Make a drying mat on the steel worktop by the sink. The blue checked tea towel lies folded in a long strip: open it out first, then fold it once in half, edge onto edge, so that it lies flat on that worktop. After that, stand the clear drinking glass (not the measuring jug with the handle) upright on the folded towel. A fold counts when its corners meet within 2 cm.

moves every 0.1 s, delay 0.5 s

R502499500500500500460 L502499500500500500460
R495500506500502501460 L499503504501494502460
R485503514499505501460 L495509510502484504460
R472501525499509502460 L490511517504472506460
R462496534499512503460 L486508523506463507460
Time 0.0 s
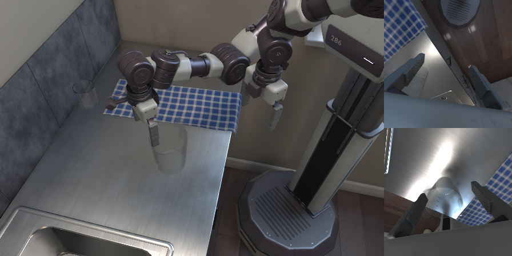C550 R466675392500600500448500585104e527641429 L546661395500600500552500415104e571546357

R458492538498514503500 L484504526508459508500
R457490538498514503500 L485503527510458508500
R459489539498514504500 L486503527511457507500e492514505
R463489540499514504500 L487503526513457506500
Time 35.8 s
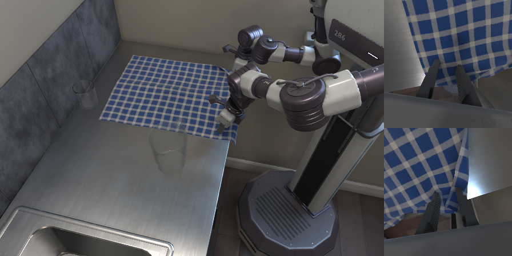C550 R545720498487599504535501594034e620671474 L527720431479597516561500579036e564623370

hold
hold
hold
hold
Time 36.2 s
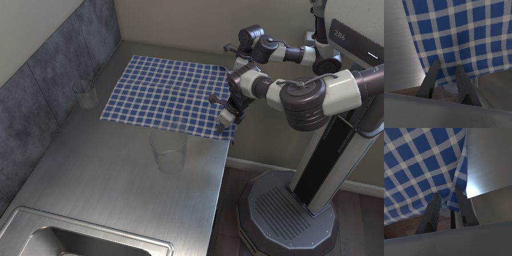C550 R546720499487599505535500594035e621671474 L527720431479597516561500579036e564623370

hold
hold
hold
hold
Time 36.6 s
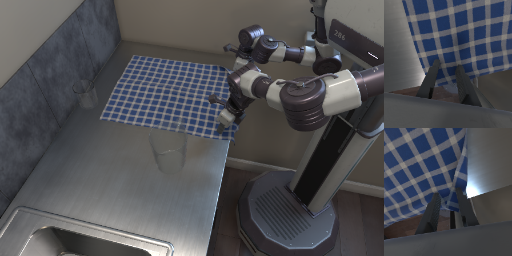C550 R546720499487599505535500594035e621671475 L527720431479597516561500579036e564623370

hold
hold
hold
R501504501 L501502499
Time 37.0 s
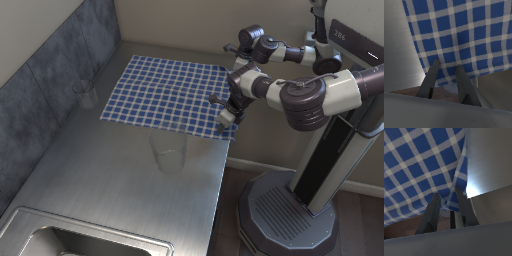C550 R546720499487599505535500594035e621671475 L527720431479597516561500579036e564623370

R501496501 L501498499
R499486502499501500500 L501492499
R488477504498508502500 L502486500
R476474508497515504500 L502484499
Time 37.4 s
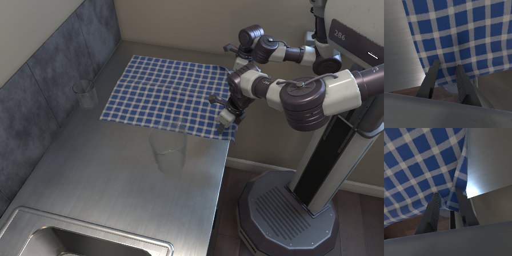C550 R546720499487599505535500594035e621671475 L527720431479597516561500579036e564623370

R463478512495523506500 L502490499
R453483515494528508500
R447487517493532508500
R447490518493533506500
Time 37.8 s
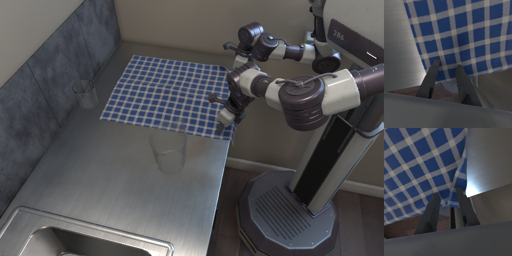C550 R544716500487599504539501592036e620671480 L527717431480597515561500579036e563621369

R449492519494537501500e446497528
R452494519496540496500e444489540
R456500518500542492500 L502499500
R462506516502541489500
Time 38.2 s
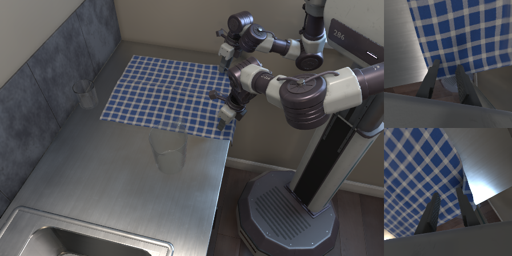C550 R529709505480598503564511576036e608673485 L527715431479597515561500579036e562620369

R470508514504536490500
R478506510505528492500
R489503505504516496500
hold
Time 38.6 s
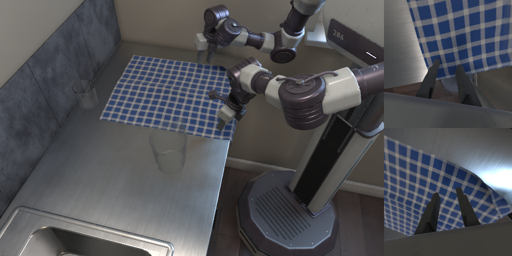C550 R508707513483598507594514532036e586672495 L527715431479597515561500579036e562620369

hold
hold
hold
hold
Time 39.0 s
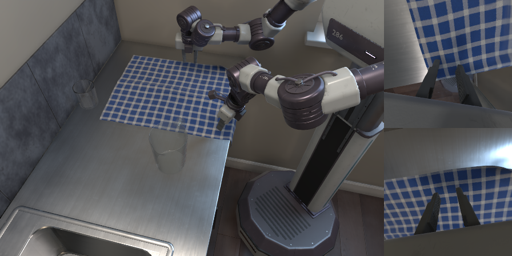C550 R496710518502599516599500487036e566665505 L527715431480597516561500579036e562620368

hold
R500499499
hold
hold
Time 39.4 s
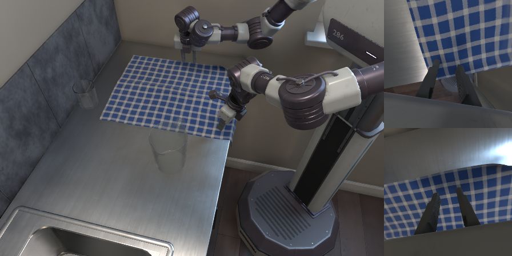C550 R496710518502599517599500484036e564664505 L527715431479597515561500579036e562620368

L501500499
hold
hold
R501508500 L502502500
